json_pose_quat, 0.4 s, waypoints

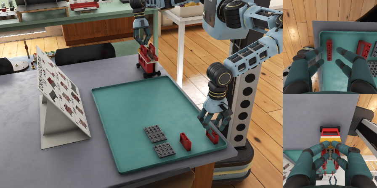R 443 -115 908, -8 33 -94, -97 -22 1, 2, tips 19 -8 131, 19 11 131, -19 12 131, -19 -8 131. L 247 581 831, -1 0 -100, 97 23 -1, 30, tips 18 23 131, 19 -23 131, -19 -23 131, -19 23 131. Base. Camera 574 1417 1510, -6 -85 -52, -100 9 -3
{"right": {"position": [0.443, -0.115, 0.908], "rotation": [0.106, -0.770, 0.614, 0.138], "gripper": 0.002, "thumb": [0.019, -0.008, 0.131], "index": [0.019, 0.011, 0.131], "middle": [-0.019, 0.012, 0.131], "ring": [-0.019, -0.008, 0.131]}, "left": {"position": [0.247, 0.581, 0.831], "rotation": [0.002, -0.619, -0.786, 0.002], "gripper": 0.030, "thumb": [0.018, 0.023, 0.131], "index": [0.019, -0.023, 0.131], "middle": [-0.019, -0.023, 0.131], "ring": [-0.019, 0.023, 0.131]}, "base": [0.000, 0.000, 0.000]}

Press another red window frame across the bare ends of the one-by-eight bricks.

{"right": {"position": [0.443, -0.117, 0.908], "rotation": [0.110, -0.770, 0.613, 0.137], "gripper": 0.000, "thumb": [0.019, 0.002, 0.128], "index": [0.019, -0.003, 0.126], "middle": [-0.019, -0.003, 0.126], "ring": [-0.019, 0.006, 0.126]}, "left": {"position": [0.247, 0.579, 0.833], "middle": [-0.019, -0.023, 0.130], "ring": [-0.019, 0.024, 0.131]}}
